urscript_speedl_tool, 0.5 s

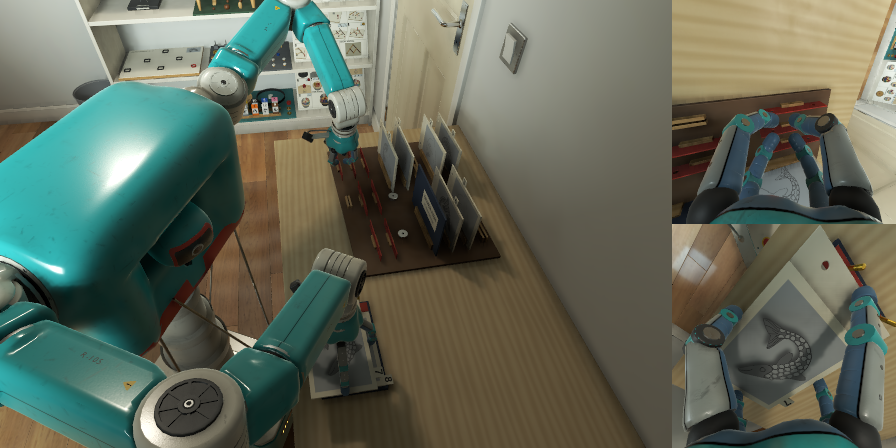R 1 719 358, -1 100 -1, 99 1 15, 111, tips 0 -63 124, 86 0 116, 0 62 123, -86 0 116. L 10 710 892, -6 94 33, -81 -24 53, 20, tips 0 16 123, 17 0 123, 0 -17 123, -17 0 123. Base. Camera 1549, 0 74 67, 100 0 0

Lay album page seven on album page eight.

speedl(in_tool([0.044, 0.043, 0.008, -0.01, -0.02, 0.02]), a=5) # right
rq_move(60) # right
set_thumb([0.000, 0.000, 0.000]) # right
set_index([0.000, 0.000, 0.000]) # right
set_middle([0.000, 0.000, 0.000]) # right
set_ring([0.000, 0.000, 0.000]) # right
speedl(in_tool([0.000, 0.000, 0.000, 0.00, 0.00, 0.00]), a=5) # left
rq_move(214) # left
set_thumb([0.000, 0.000, 0.000]) # left
set_index([0.000, 0.000, 0.000]) # left
set_middle([0.000, 0.000, 0.000]) # left
set_ring([0.000, 0.000, 0.000]) # left
set_base([0.000, 0.000, 0.000])
